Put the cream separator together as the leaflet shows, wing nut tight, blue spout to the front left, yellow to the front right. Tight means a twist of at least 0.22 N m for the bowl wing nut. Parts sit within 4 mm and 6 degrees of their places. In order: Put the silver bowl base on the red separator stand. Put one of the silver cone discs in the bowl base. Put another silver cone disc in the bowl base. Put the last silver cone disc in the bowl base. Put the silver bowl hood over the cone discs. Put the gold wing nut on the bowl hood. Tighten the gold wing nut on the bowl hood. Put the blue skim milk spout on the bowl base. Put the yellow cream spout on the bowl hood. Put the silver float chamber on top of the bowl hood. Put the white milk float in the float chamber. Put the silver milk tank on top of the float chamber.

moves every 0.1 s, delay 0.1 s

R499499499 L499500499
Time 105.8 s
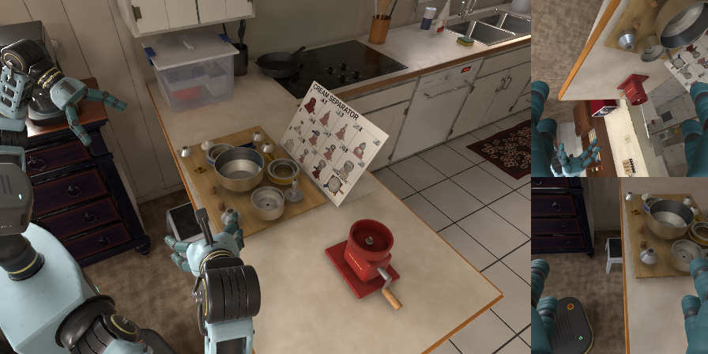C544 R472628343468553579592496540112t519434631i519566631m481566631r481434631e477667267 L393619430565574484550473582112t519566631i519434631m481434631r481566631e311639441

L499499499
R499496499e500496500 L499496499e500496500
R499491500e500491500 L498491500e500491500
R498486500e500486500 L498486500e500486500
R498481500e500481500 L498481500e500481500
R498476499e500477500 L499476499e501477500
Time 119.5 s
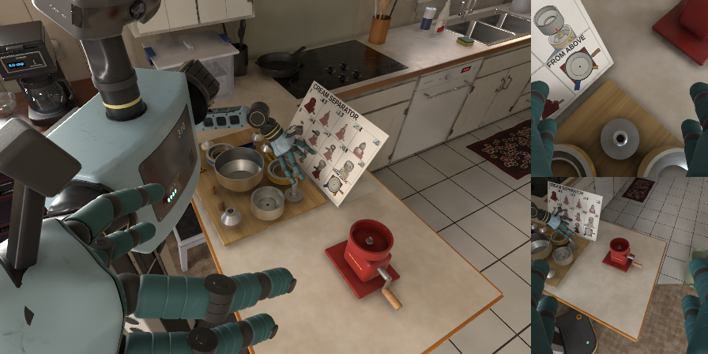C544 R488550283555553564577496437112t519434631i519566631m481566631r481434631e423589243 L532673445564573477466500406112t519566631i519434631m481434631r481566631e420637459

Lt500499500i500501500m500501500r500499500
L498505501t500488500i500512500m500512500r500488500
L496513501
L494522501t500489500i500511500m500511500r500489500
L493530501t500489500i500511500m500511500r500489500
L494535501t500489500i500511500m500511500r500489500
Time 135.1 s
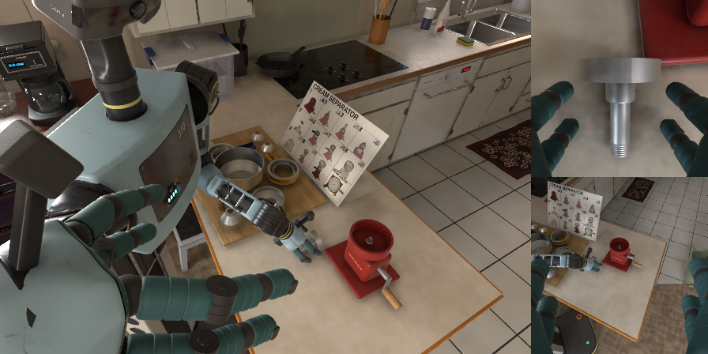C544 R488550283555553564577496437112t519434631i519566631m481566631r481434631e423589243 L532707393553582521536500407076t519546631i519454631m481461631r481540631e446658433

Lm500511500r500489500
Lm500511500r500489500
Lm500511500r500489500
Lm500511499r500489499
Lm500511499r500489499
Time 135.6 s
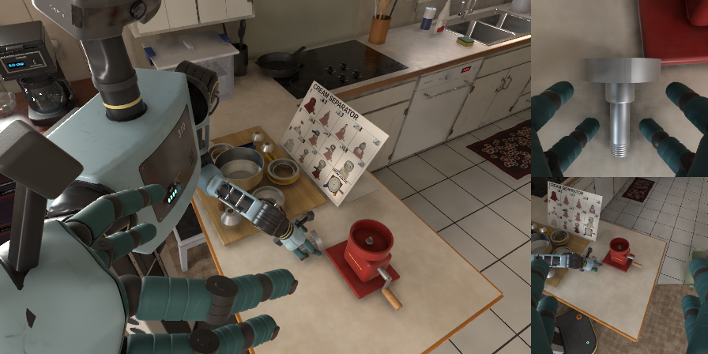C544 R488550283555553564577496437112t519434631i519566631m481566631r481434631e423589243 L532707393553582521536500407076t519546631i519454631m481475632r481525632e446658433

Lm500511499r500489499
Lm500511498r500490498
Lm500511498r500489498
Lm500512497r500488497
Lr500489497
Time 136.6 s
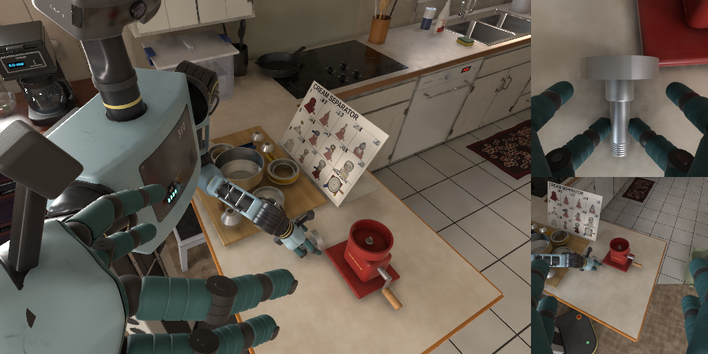C544 R488550283555553564577496437112t519434631i519566631m481566631r481434631e423589243 L532706393553582521536500407076t519546631i519454631m481486632r481515632e446658433

L504481503
L506479504
L508480504
L510481505
L511481506
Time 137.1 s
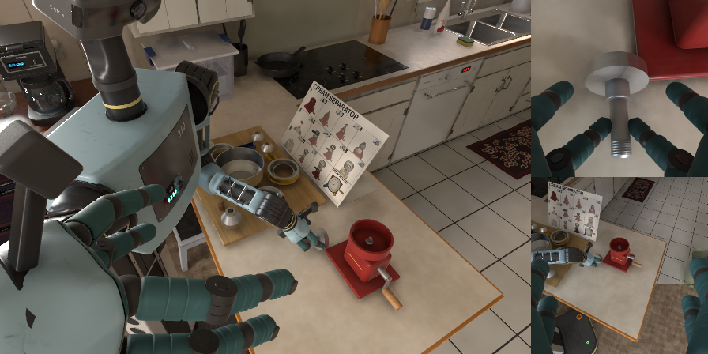C544 R488550283555553564577496437112t519434631i519566631m481566631r481434631e423589243 L535698393553582520536500407076t519546631i519454631m481486632r481515632e447659432

L511480506
L509477505e511502499
L505473503e510501498
L502471503e508501497
L500471502e507501495
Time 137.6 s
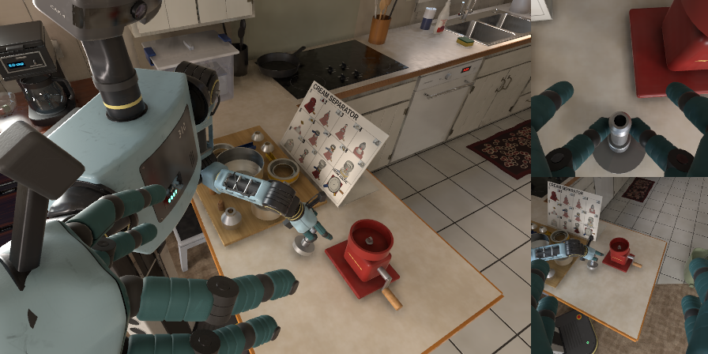C544 R488550283555553564577496437112t519434631i519566631m481566631r481434631e423589243 L539689395553582520536500407076t519546631i519454631m481486632r481514632e451659431

L500478501e506501496
L499486501
hold
hold
hold
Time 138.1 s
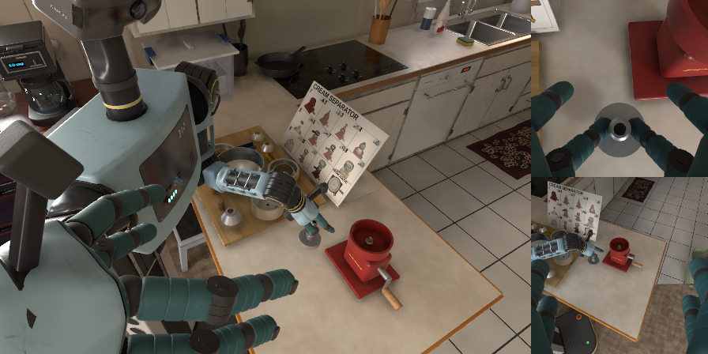C544 R488550283555553564577496437112t519434631i519566631m481566631r481434631e423589243 L539682395553582521536500407076t519546631i519454631m481486632r481515632e453659430

hold
L499506501
L499514501
L499521501
L499524501
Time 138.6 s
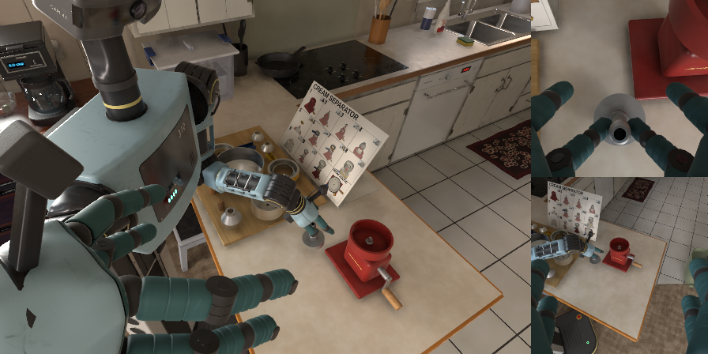C544 R488550283555553564577496437112t519434631i519566631m481566631r481434631e423589243 L539684395553582521536500407076t519546631i519454631m481486632r481515632e452659430

L499522502
L499518502
L499513501
L499509501
L499506501
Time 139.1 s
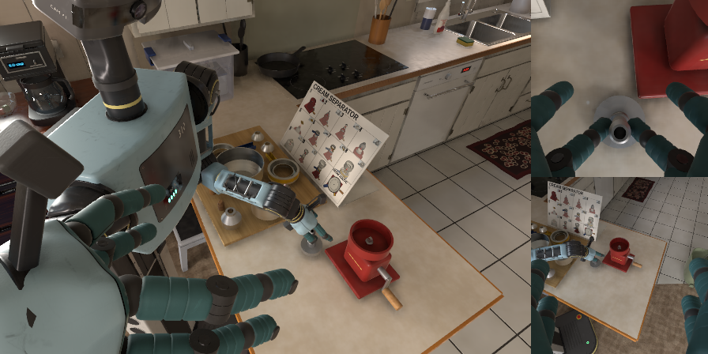C544 R488550283555553564577496437112t519434631i519566631m481566631r481434631e423589243 L539693395553582521536500407076t519546631i519454631m481486632r481515632e451659431

hold
hold
hold
Lm500492500r500508500
hold
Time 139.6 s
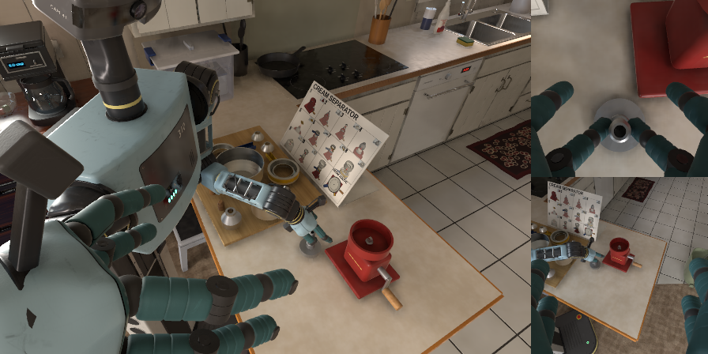C544 R488550283555553564577496437112t519434631i519566631m481566631r481434631e423589243 L539694395553582521536500407076t519546631i519454631m481486632r481515632e450659431

Lm500493499r500507499
L499500501m500492499r500508499
Lm500491499r500508499
hold
Lm500496500
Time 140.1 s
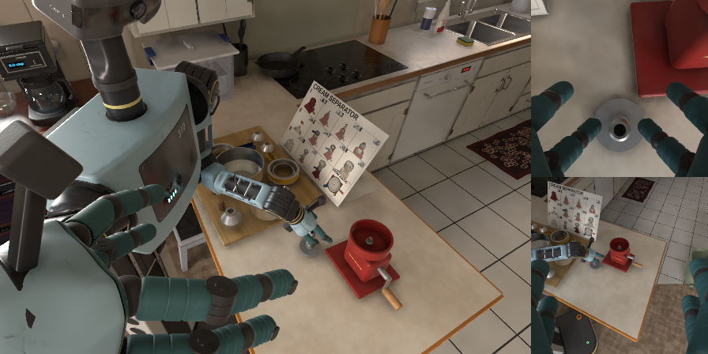C544 R488550283555553564577496437112t519434631i519566631m481566631r481434631e423589243 L539694395553582521536500407076t519546631i519454631m481474632r481526631e450659431

Lr500501500
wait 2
L499504501
L498508501
L498511501
L498511500e501500503
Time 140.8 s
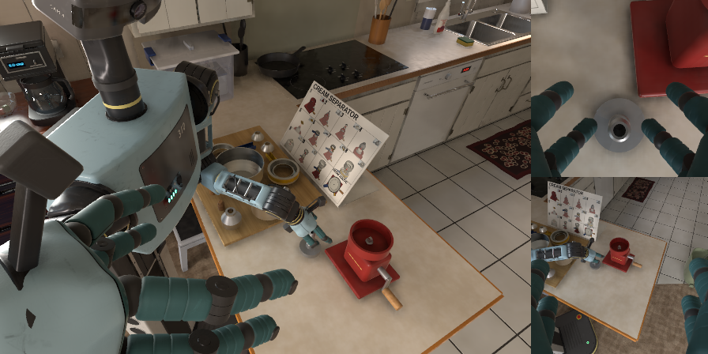C544 R488550283555553564577496437112t519434631i519566631m481566631r481434631e423589243 L539695395553582521536500407076t519546631i519454631m481472632r481528631e450659431

L498508500
hold
hold
hold
hold
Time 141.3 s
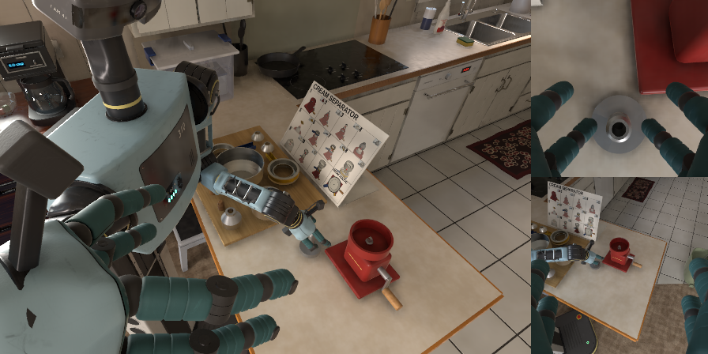C544 R488550283555553564577496437112t519434631i519566631m481566631r481434631e423589243 L538698395553582521536500407076t519546631i519454631m481472632r481528631e450659432

Lm500509500r500492501
Lm500510500r500491500
Lm500510500r500490500
Lm500510499r500489499
Lm500511499r500489499
Lm500511498r500489498
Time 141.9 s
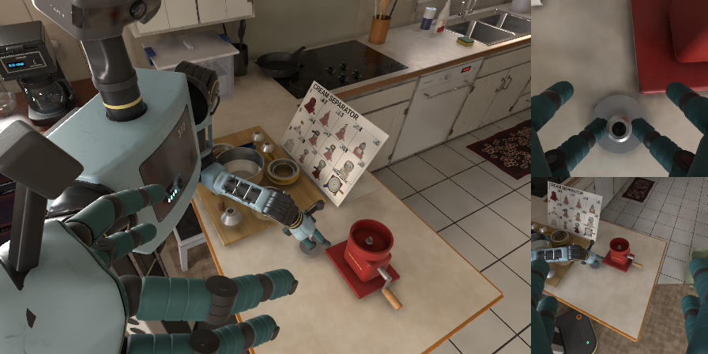C544 R488550283555553564577496437112t519434631i519566631m481566631r481434631e423589243 L538698395553582521536500407076t519546631i519454631m481484631r481516631e450659432

Lm500511497r500489497
Lm500512496r500488496
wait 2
L500495502
L500489502
L500481501
L499475501
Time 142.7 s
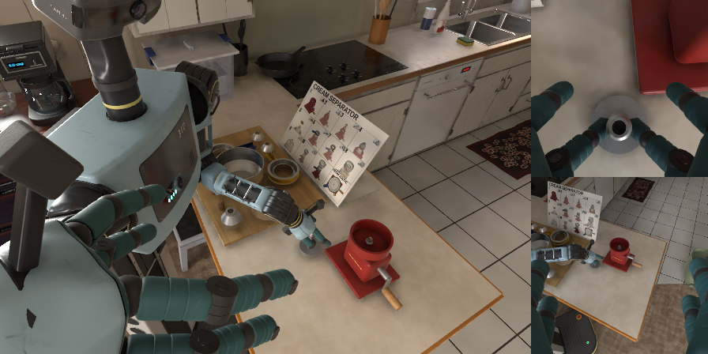C544 R488550283555553564577496437112t519434631i519566631m481566631r481434631e423589243 L539696395553582521536500407076t519546631i519454631m481486632r481514632e450659432

L499473501
L499475501
L499483501
hold
hold
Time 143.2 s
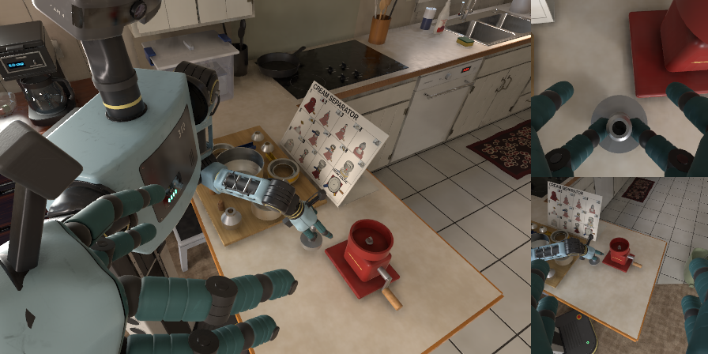C544 R488550283555553564577496437112t519434631i519566631m481566631r481434631e423589243 L538687395553582520536500407076t519546631i519454631m481486632r481514632e451659430

hold
hold
L501489502500501500500
L502479504500502500500e508501502
L504466505500504500500e512501501
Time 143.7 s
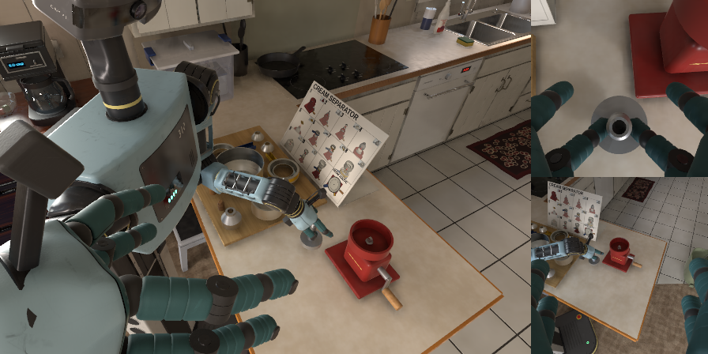C544 R488550283555553564577496437112t519434631i519566631m481566631r481434631e423589243 L539686395553582521536500407076t519546631i519454631m481486632r481514632e451659430

L505459507500505500500e516501500
L506454507500505500500e519501497
L507452507500505500500e523501494
L510453504500506500500e528500490
L515455501500507500500e534499486
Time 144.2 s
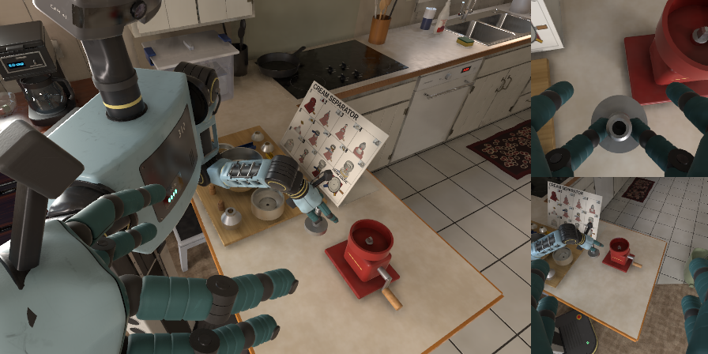C544 R488550283555553564577496437112t519434631i519566631m481566631r481434631e423589243 L541670397555582517529500404076t519546631i519454631m481486632r481514632e457660430

L523462495500507500500e539497483
L530469489500507500500e542495481
L536480484500507500500e541492481
L539489480500507500500
L540496478499506500500
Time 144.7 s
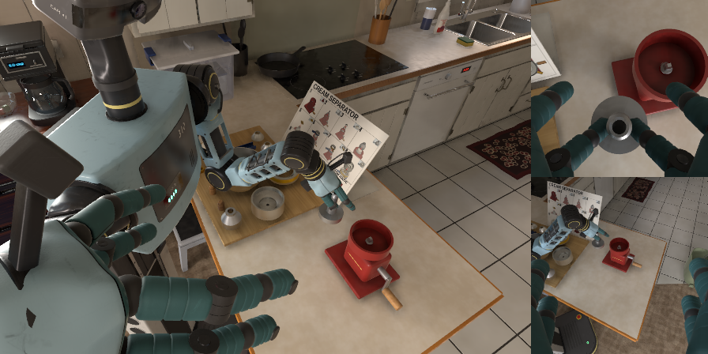C544 R488550283555553564577496437112t519434631i519566631m481566631r481434631e423589243 L551655394556582512520501402076t519546631i519454631m481486632r481514632e473658423

L540499477499506499500
L540501477499506499500
L539502477499506499500
L534503480499505499500
L527504485499504499500e518490494
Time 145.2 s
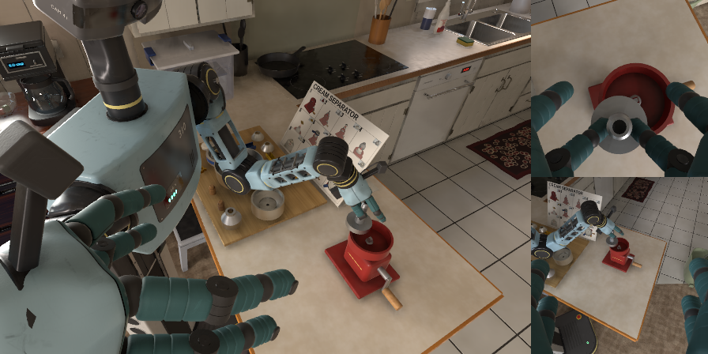C544 R488550283555553564577496437112t519434631i519566631m481566631r481434631e423589243 L568655384556583507511501401076t519546631i519454631m481486632r481514632e486653415

L516503491
hold
L501500500
L499500502500501500500
hold
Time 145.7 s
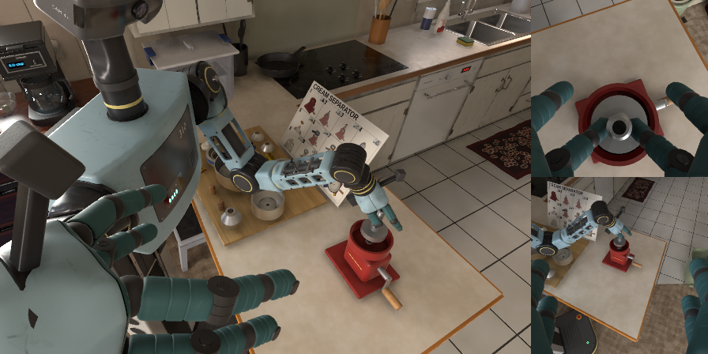C544 R488550283555553564577496437112t519434631i519566631m481566631r481434631e423589243 L576656379557582504508500400076t519546631i519454631m481486632r481514632e490651414

hold
hold
L499506502499500499500
L498513502499501499500
L498517502
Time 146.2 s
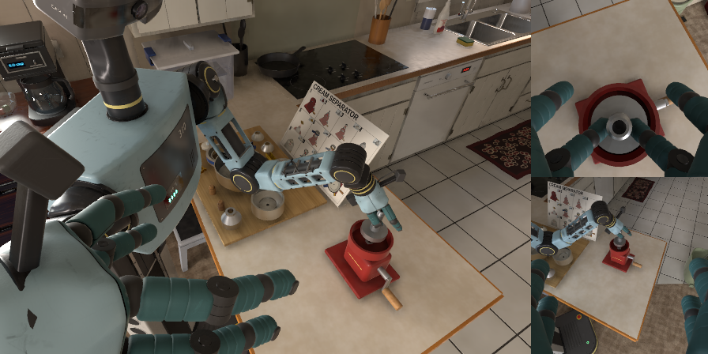C544 R488550283555553564577496437112t519434631i519566631m481566631r481434631e423589243 L576657379557582504507500400076t519546631i519454631m481486632r481514632e489651414

L498516502
L498515501
L499514501
L499513501
L499512502
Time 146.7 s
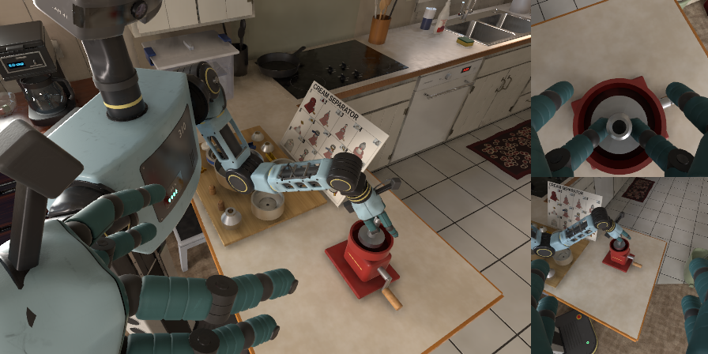C544 R488550283555553564577496437112t519434631i519566631m481566631r481434631e423589243 L576664379557582503506499400076t519546631i519454631m481486632r481514632e487653416

hold
L498504502
hold
L499501501
hold
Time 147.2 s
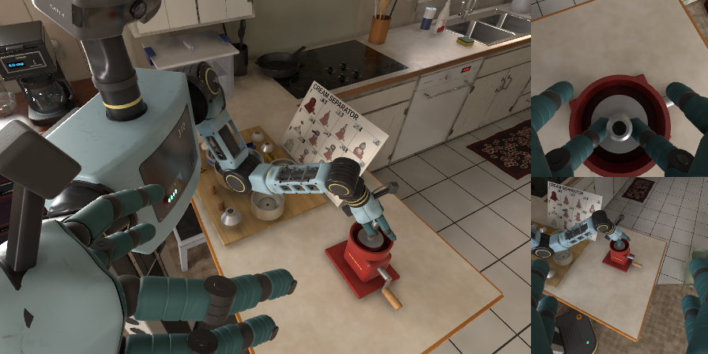C544 R488550283555553564577496437112t519434631i519566631m481566631r481434631e423589243 L575667379557582503506499400076t519546631i519454631m481486632r481514632e486653416

hold
Lm500491500r500509500
Lm500492499r500508499
hold
Lm500491500r500509500
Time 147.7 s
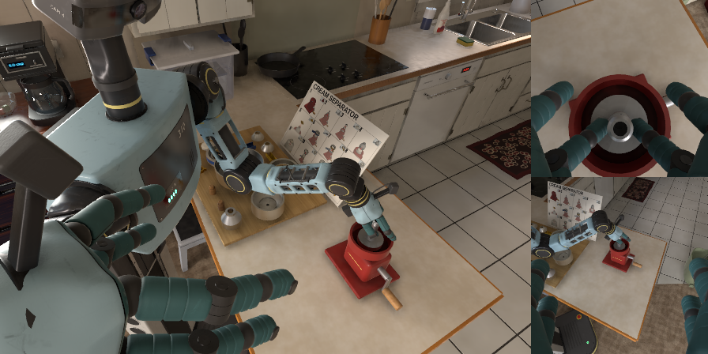C544 R488550283555553564577496437112t519434631i519566631m481566631r481434631e423589243 L576667379557582503506499400076t519546631i519454631m481482632r481518632e486653416

L499500501m500489500r500511500
hold
hold
hold
hold
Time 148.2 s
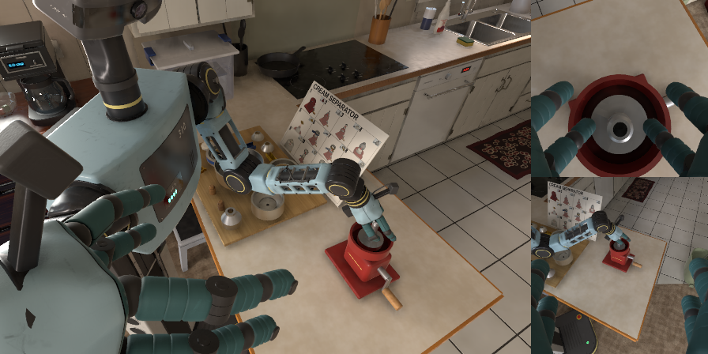C544 R488550283555553564577496437112t519434631i519566631m481566631r481434631e423589243 L576667379557582503506499400076t519546631i519454631m481470631r481530631e485653416

L499490502
L499479502
L499464501
L500455501e520489493
L500457501
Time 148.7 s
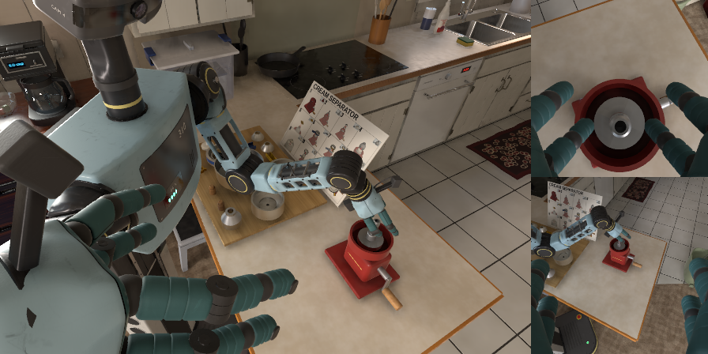C544 R488550283555553564577496437112t519434631i519566631m481566631r481434631e423589243 L576658379557582503506499400076t519546631i519454631m481469631r481531631e489652414

L500465501
L499478501
hold
hold
hold
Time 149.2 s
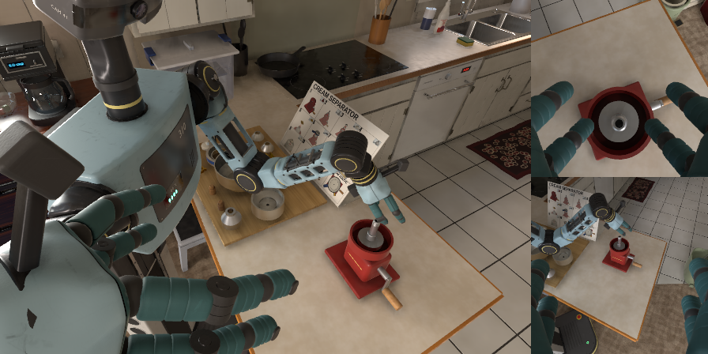C544 R488550283555553564577496437112t519434631i519566631m481566631r481434631e423589243 L576649379557582503506499400076t519546631i519454631m481469631r481531631e493649413

hold
hold
L496502511500499500500
L492505522500498500500
L487508538500497501500
L482511550500496501500
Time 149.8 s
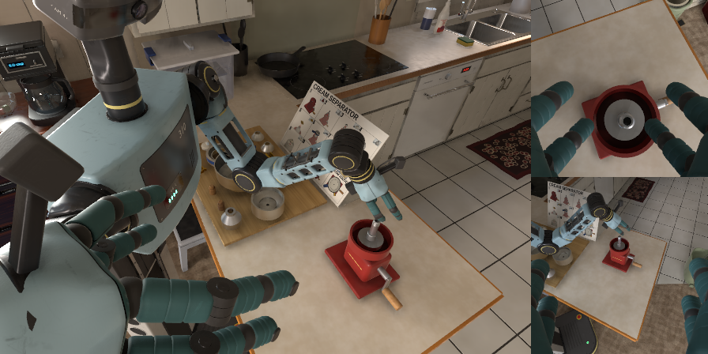C544 R488550283555553564577496437112t519434631i519566631m481566631r481434631e423589243 L574649383557582504507499400076t519546631i519454631m481469631r481531631e492650414

L479513558500495502500
L478515563500494502500e473514533
L477515564500494502500e472512534
L477515565500493502500
L477515565500493502500
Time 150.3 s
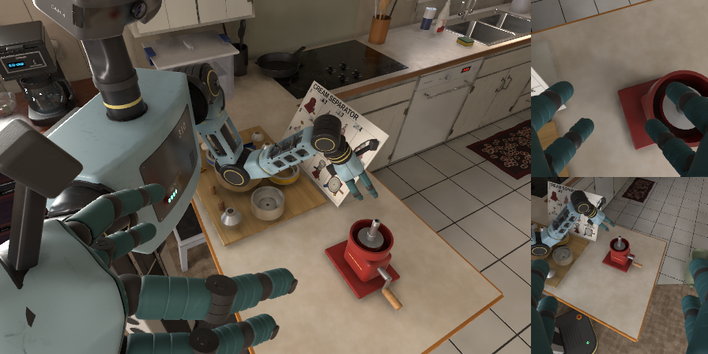C544 R488550283555553564577496437112t519434631i519566631m481566631r481434631e423589243 L565656410555583507515498401076t519546631i519454631m481469631r481531631e479657429

L476515565500493502500
L476515566501494502500
L475515565501494503500e467501524
L473515565501494503500e467500523
L471514564500494503500e466498520
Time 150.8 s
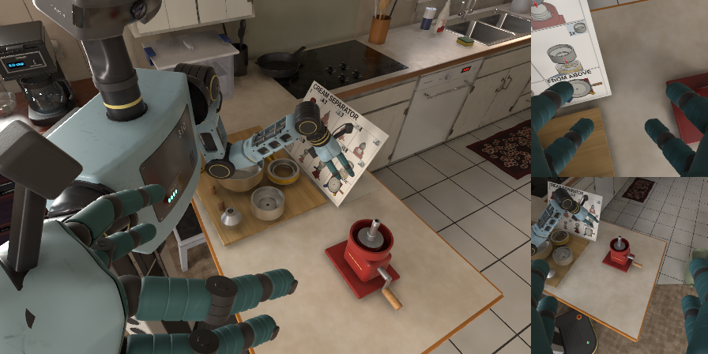C544 R488550283555553565577496437112t519434631i519566631m481566631r481434631e423589243 L556661434552585511523499403076t519546631i519454631m481469631r481531631e467659437

L468514562500494503500e466497516
L466513561499494504500e467496512
L464513559499494504500e468495510
L462513557499494505500
L459512556499495505500
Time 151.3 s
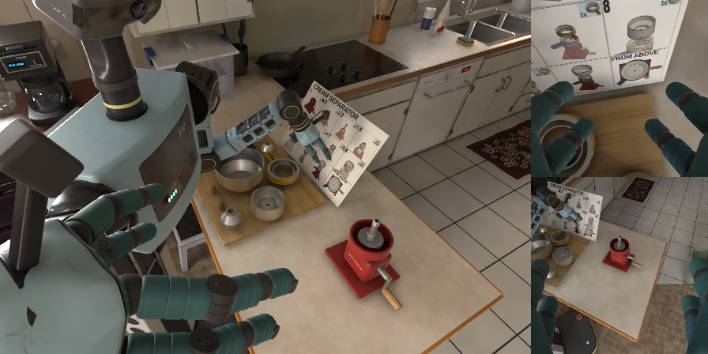C544 R488550283555553564577496437112t519434631i519566631m481566631r481434631e423589243 L543667459547587513530498405076t519546631i519454631m481469631r481531631e453657443

L456512554499495506500
L454511552499495506500
L452511551499496506500
L451510549498496506500e474490507
L450510548498496507500
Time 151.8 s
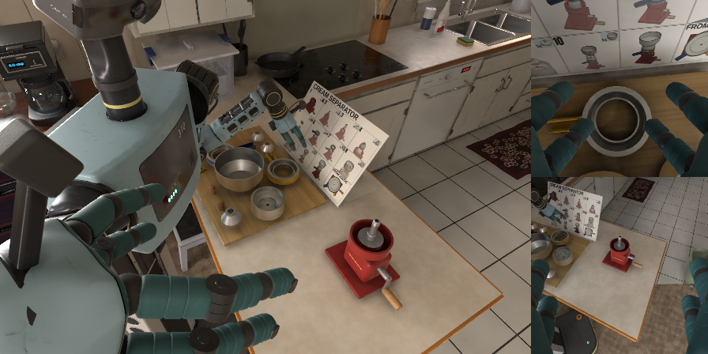C544 R488550283555553564577496437112t519434631i519566631m481566631r481434631e423589243 L525672481539591514536499407076t519546631i519454631m481469631r481531631e441655445

L449510546498496507500
L448510545498496507500
L446511542498495507500
L443512538498495507500
L441512534497495507500
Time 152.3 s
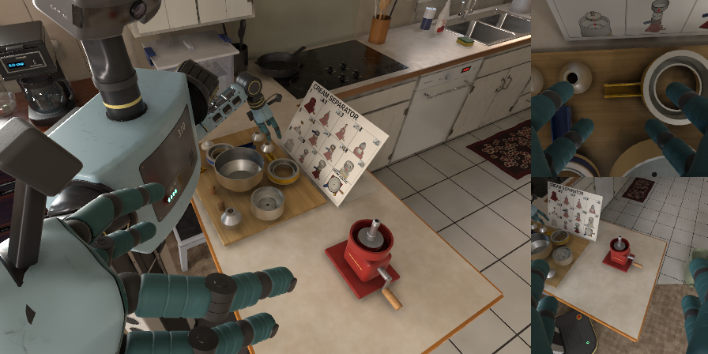C544 R488550283555553564577496437112t519434631i519566631m481566631r481434631e423589243 L503676499530595512542499409076t519546631i519454631m481469631r481531631e432651447

L439512530497495507500
L437513525497495507500e476486496
L435514521497495507500
L434514516497494507500
L434514512497494507500
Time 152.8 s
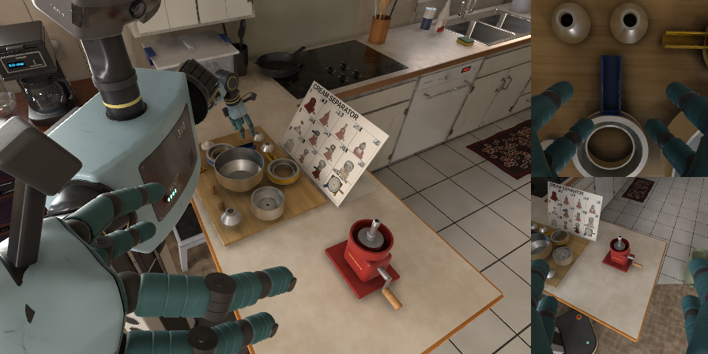C544 R488550283555553564577496437112t519434631i519566631m481566631r481434631e423589243 L477682511520597509548499412076t519546631i519454631m481469631r481531631e422646446

L434514507497494507500
L433514503497494506500
L433515500497494506500
L433515499497494506500
L433515499496494506500
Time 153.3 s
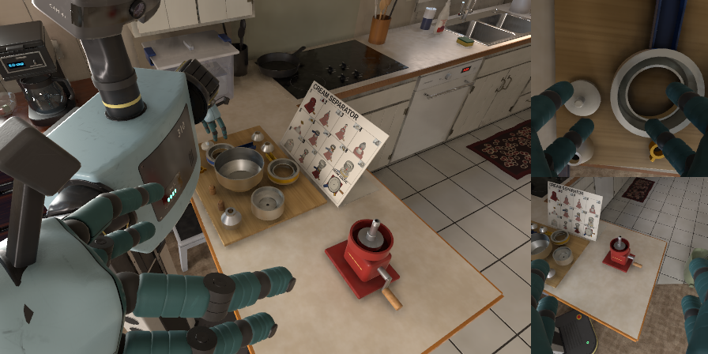C544 R488550283555553564577496437112t519434631i519566631m481566631r481434631e423589243 L449688513512599506555499417076t519546631i519454631m481469631r481531631e414641440

L433515498496494507500
L436516498496494507500
L441518498497495506500
L456521499497495505500
L473522499498496504500
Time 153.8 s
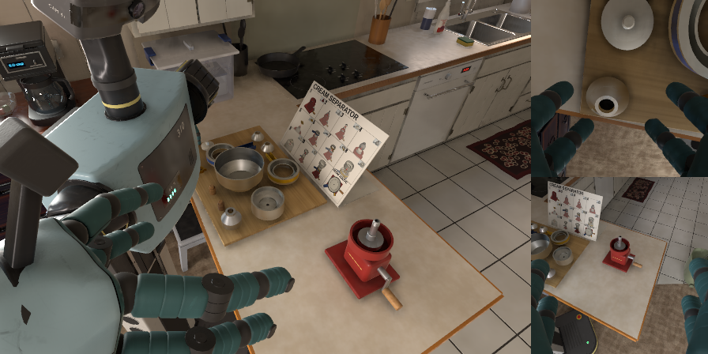C544 R488550283555553564577496437112t519434631i519566631m481566631r481434631e423589243 L422695512503600501562499422076t519546631i519454631m481469631r481531631e408636436

L488516500
hold
hold
hold
hold
hold
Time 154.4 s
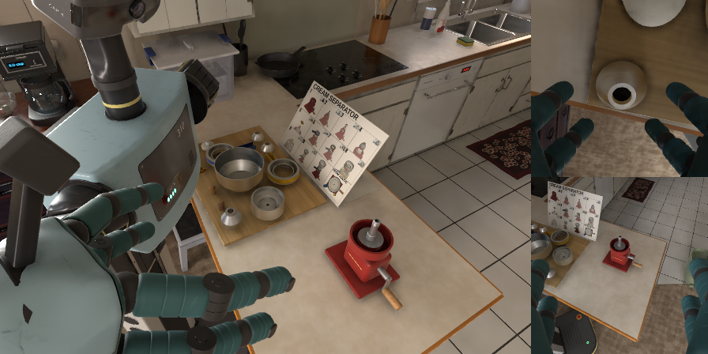C544 R488550283555553564577496437112t519434631i519566631m481566631r481434631e423589243 L417700512500600500564500423076t519546631i519454631m481469631r481531631e408636436

hold
L502500500
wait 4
Lt500503500i500497500m500495501r500505501
Lt500510501i500490501m500484502r500516502
Lt500516500i500484500m500472501r500527501
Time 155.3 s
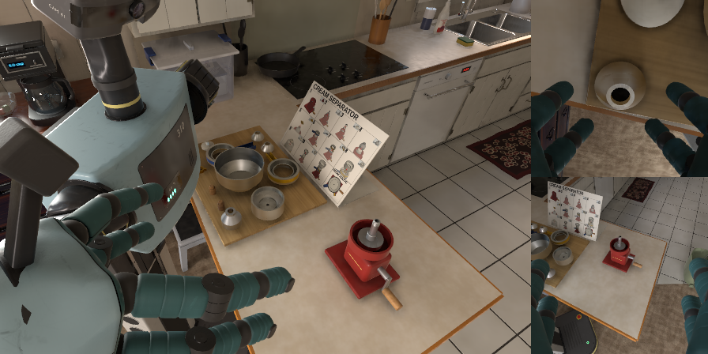C544 R488550283555553564577496437112t519434631i519566631m481566631r481434631e423589243 L417700511500600500564500423077t519547631i519454631m481468631r481532631e408636436

Lt500513500i500483500m500471499r500529499
Lt500510499m500479497r500522497
Lm500488498r500512498
Lt500503500m500495499
hold
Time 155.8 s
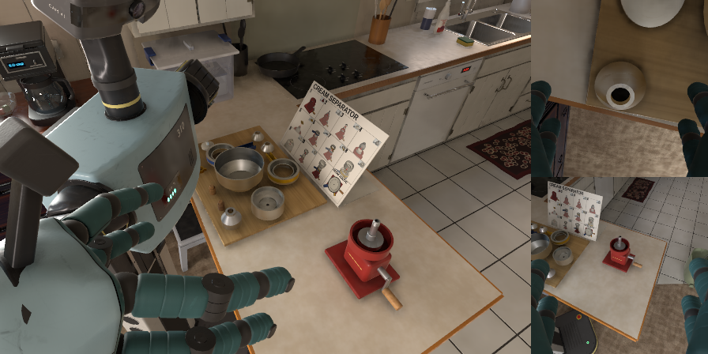C544 R488550283555553564577496437112t519434631i519566631m481566631r481434631e423589243 L417700511500600500564500423112t519565631i519435631m481436631r481564631e408636436

Lt500494500i500506500m500506500r500494500
Lt500488500i500512500m500512500r500488500
Lt500489500m500511500
Lt500489500i500510500m500511500r500489500
Lt500489500i500510500m500511500r500489500
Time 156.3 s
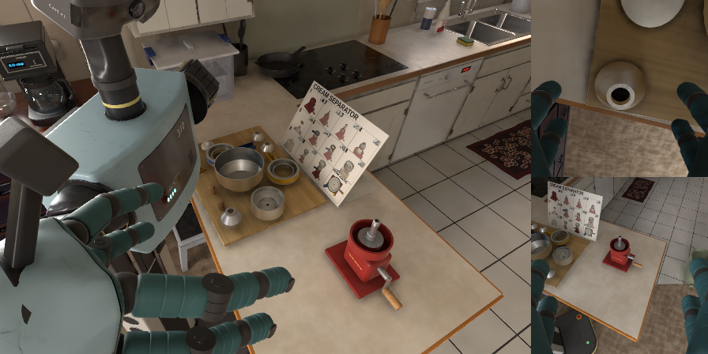C544 R488550283555553564577496437112t519434631i519566631m481566631r481434631e423589243 L417700511500600500564500423093t519554631i519445632m481445632r481555631e408636436

Lt500489496i500511498m500511498r500489498
Lt500489490i500510494m500510493r500489493
Lt500489487i500512487m500512486r500487486
Lt500495492i500506491m500506491r500494491
Lt500496494i500505492m500505492r500495492
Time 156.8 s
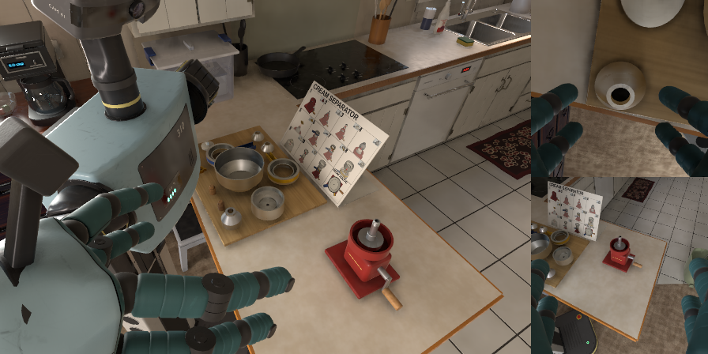C544 R488550283555553564577496437112t519434631i519566631m481566631r481434631e423589243 L417700511500600500564500423059t519536621i519461624m481461623r481538623e408636436

Lt500500499i500502500m500502500r500499500
Lt500492498i500512498m500512497r500488497
L501501500t500497499i500504499m500504499r500496499
L501502500500503500500t500493497i500511496m500511496r500489496
L502504500500507500500t500503500i500497497m500497498r500504498
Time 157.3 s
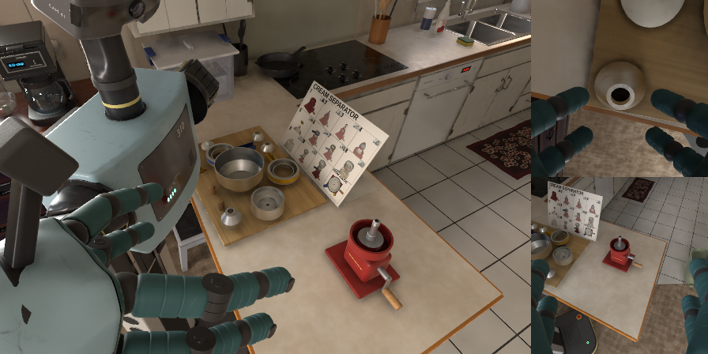C544 R488550283555553564577496437112t519434631i519566631m481566631r481434631e423589243 L417700511500600500564500423045t519531617i519469620m481470619r481530619e408636436

L502507501500511500500t500503500
L503511501500514500500
L503518501500514500500t500502500
L503524500500512500500
L502525500500508500500
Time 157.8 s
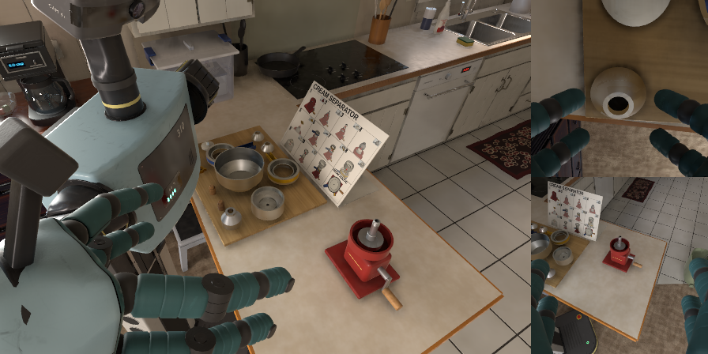C544 R488550283555553564577496437112t519434631i519566631m481566631r481434631e423589243 L418704512500600500551500414051t519533617i519467617m481467617r481534617e408636437

L502523500
L501519500
L500515500
L500510500
Lm500499500
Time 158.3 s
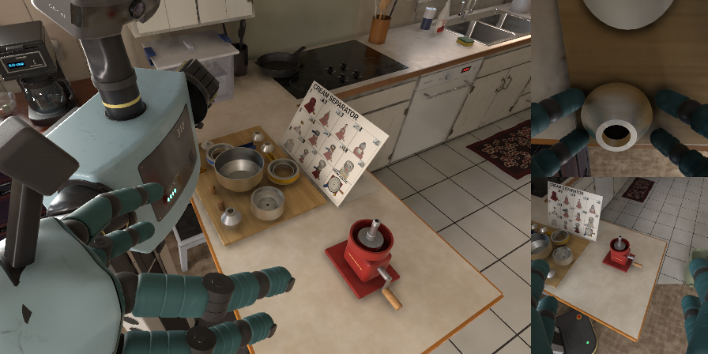C544 R488550283555553564577496437112t519434631i519566631m481566631r481434631e423589243 L418712511500600500546500411051t519534617i519467617m481467617r481534617e411638438

hold
hold
hold
Lt500494495i500506495m500506495r500494495
hold
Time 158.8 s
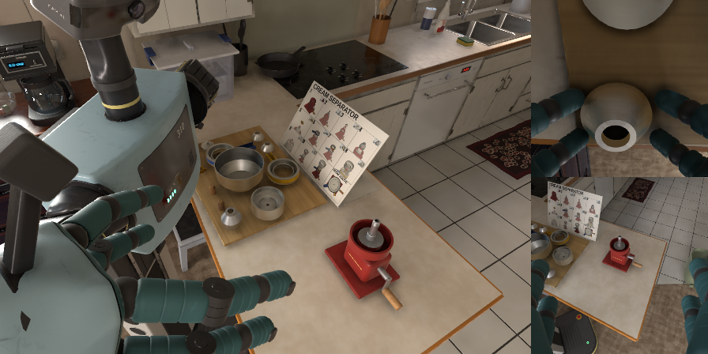C544 R488550283555553564577496437112t519434631i519566631m481566631r481434631e423589243 L419712511500600500546500411051t519533616i519467617m481467616r481533616e411638438

hold
L501503501i500503497m500503497r500497497
L501503500t500497499i500505499m500505499r500495499
L501503500
hold
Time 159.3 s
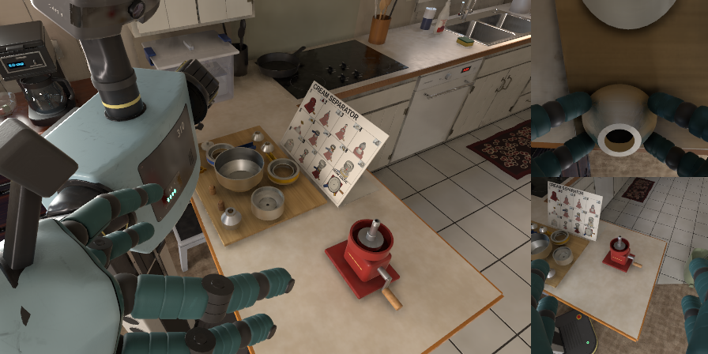C544 R488550283555553564577496437112t519434631i519566631m481566631r481434631e423589243 L418713511500600500546500411038t519527612i519473612m481473612r481527612e411639438

L500504501
hold
hold
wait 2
L501500501
L501496501
